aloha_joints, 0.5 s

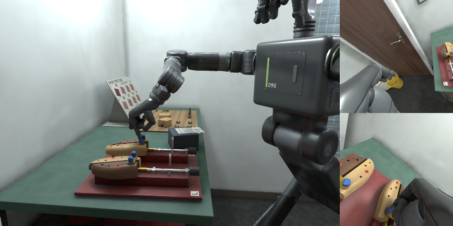R joints 94 34 -104 100 52 -81 100, 543 -163 112, 1 0 -100, 89 -45 1, 0, tips 21 44 80, 17 48 124, 6 44 75, -10 40 67, -22 39 59. L joints 134 56 -81 118 98 -104 67, 356 225 445, 0 0 -100, -100 -10 0, 96, tips 15 12 123, 21 -106 124, 4 -106 125, -13 -107 122, -28 -104 102. Torso joints 305. Base. Camera 736 569 361, -38 -90 -22, -92 39 0
[2.337, 0.978, -1.406, 2.055, 1.704, -1.810, 1.172, 1.00, 0.015, 0.012, 0.123, 0.021, -0.106, 0.124, 0.004, -0.106, 0.125, -0.013, -0.107, 0.122, -0.028, -0.104, 0.102, 1.643, 0.596, -1.811, 1.747, 0.900, -1.416, 1.746, 0.00, 0.021, 0.044, 0.080, 0.017, 0.048, 0.124, 0.006, 0.044, 0.075, -0.010, 0.040, 0.067, -0.022, 0.039, 0.059, 0.305, 0.000, 0.000, 0.000]

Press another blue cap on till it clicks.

[2.337, 0.977, -1.406, 2.053, 1.704, -1.811, 1.171, 1.00, 0.015, 0.012, 0.123, 0.021, -0.106, 0.124, 0.004, -0.106, 0.125, -0.013, -0.107, 0.122, -0.028, -0.104, 0.102, 1.644, 0.598, -1.806, 1.750, 0.904, -1.422, 1.742, 0.00, 0.021, 0.044, 0.080, 0.017, 0.048, 0.125, 0.006, 0.044, 0.075, -0.010, 0.040, 0.066, -0.022, 0.039, 0.060, 0.305, 0.000, 0.000, 0.000]
